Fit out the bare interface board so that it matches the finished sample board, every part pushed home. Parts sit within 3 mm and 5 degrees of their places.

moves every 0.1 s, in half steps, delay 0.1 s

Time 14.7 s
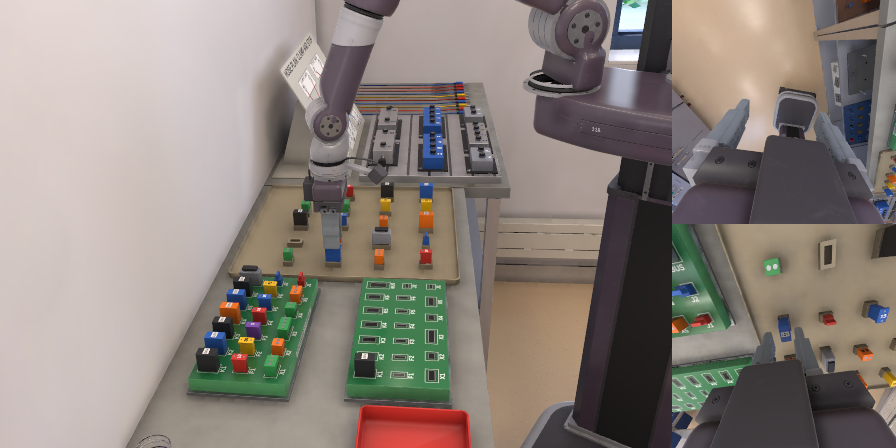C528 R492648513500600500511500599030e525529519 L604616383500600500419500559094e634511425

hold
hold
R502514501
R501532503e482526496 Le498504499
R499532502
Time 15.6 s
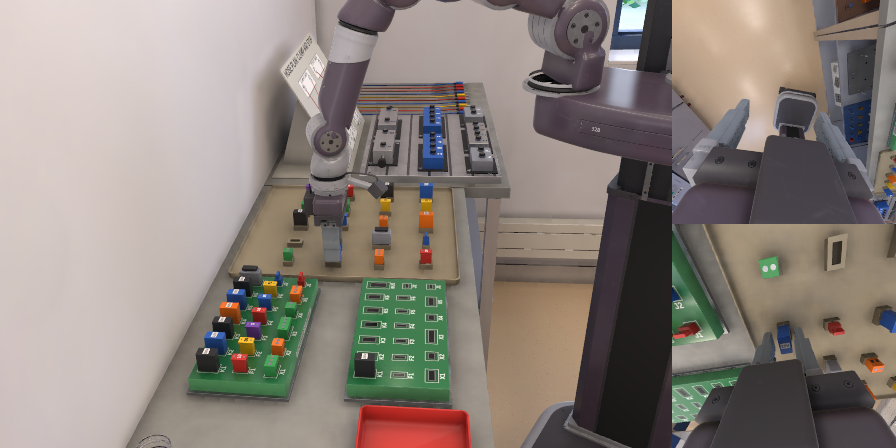C528 R492655513500600500511500599030e522534519 L604616383500600500419500559094e634511425

hold
R503498499499500502470
hold
R502498501
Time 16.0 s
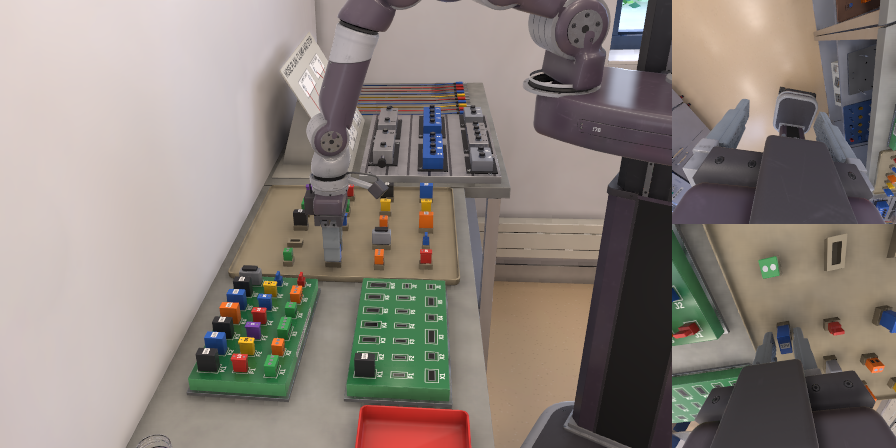C528 R492655513500600500511500599015e522534519 L604616383500600500419500559094e634511425

hold
R502496501
R502482501
R503462499
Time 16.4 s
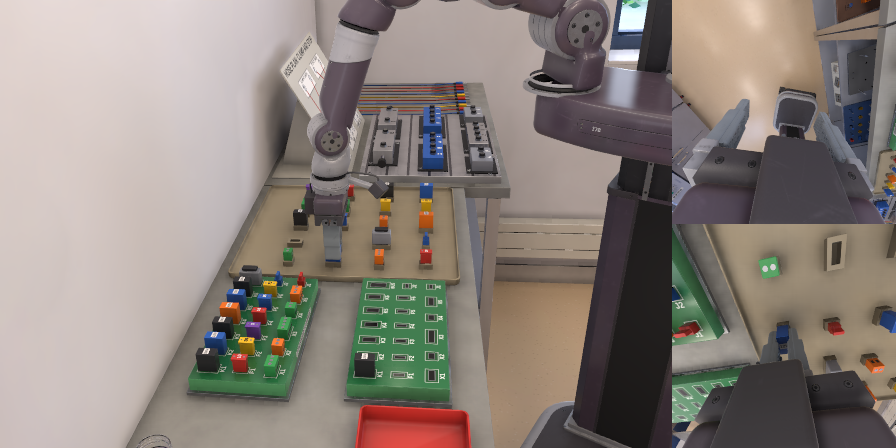C528 R492654513500600500511500599015e522534519 L604616383500600500419500559094e634511425

R504438495
R508424486
R514436454
R517458422
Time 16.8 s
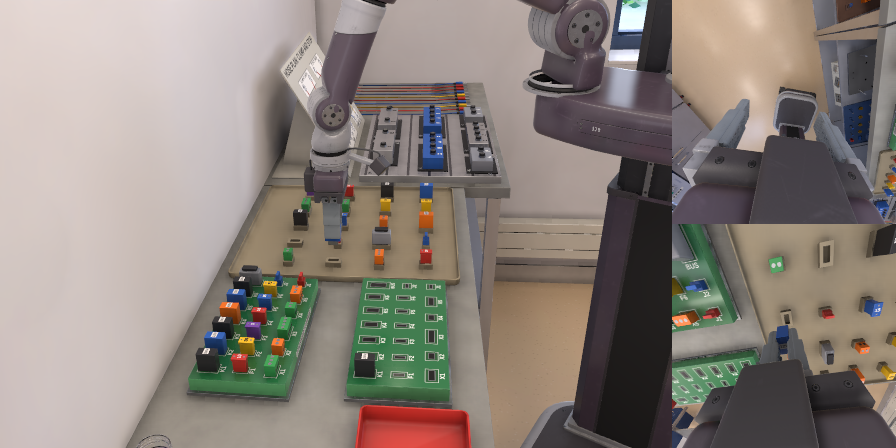C528 R493641510499600500512500599015e526524519 L604616384500600500419500559094e634511425

R517480404501500498500
R517492398
R519498399
R519498399
